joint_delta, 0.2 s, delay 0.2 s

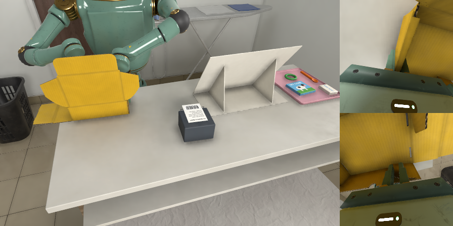R joints 60 37 -58 117 114 -137 114, 432 -165 837, 0 0 -100, 8 -100 0, 14. L joints 103 12 -115 93 113 -78 107, 472 26 803, 0 1 -100, 7 -100 -1, 9. Torso joints 255. Base. Camera 1351 127 1400, -78 9 -62, 12 99 -1

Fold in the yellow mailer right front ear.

R501500502495501500495500 L490497497492491506495491 B500500500
